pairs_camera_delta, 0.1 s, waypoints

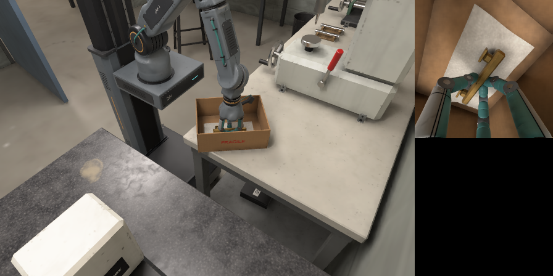R 88 -27 1029, 3 68 74, 5 73 -68, 8, tips 0 -20 146, 4 4 145, -9 4 144. Camera 771, -3 -68 -73

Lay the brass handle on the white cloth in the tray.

position x=+0 y=+3 z=+4 grip=-8 thumb thumb_x=+0 thumb_y=+19 thumb_z=-10 index index_x=-7 index_y=-17 index_z=-9 middle middle_x=+4 middle_y=-10 middle_z=-5
